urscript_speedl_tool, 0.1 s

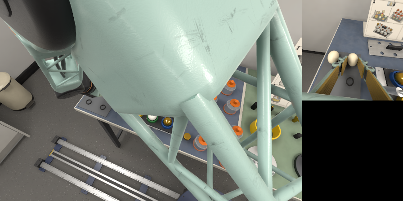R -179 651 502, 24 77 59, 92 0 -38, 43. Base. Camera 680, 0 86 52, 100 0 0

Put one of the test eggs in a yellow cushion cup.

speedl(in_tool([0.000, 0.000, 0.000, 0.00, 0.00, 0.00]), a=5)
rq_move(197)
set_base([0.000, 0.000, 0.00])
